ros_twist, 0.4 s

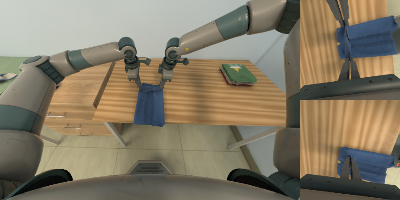R 613 -75 115, 16 11 -98, -99 5 -16, 6. L 621 71 116, 17 -10 -98, -98 5 -18, 6. Base. Head 0 52. Camera 134 1 574, 62 0 -79, 0 -100 0

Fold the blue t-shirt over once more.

right_twist: {linear: {x: -0.001, y: -0.001, z: -0.002}, angular: {x: 0.00, y: -0.02, z: 0.00}}
right_gripper: {position: 0.007}
left_twist: {linear: {x: -0.001, y: 0.001, z: -0.002}, angular: {x: 0.00, y: 0.00, z: 0.00}}
left_gripper: {position: 0.007}
cmd_vel: {linear: {x: -0.260, y: 0.006}, angular: {z: -0.002}}
head: {pan: 0.00, tilt: 0.00}
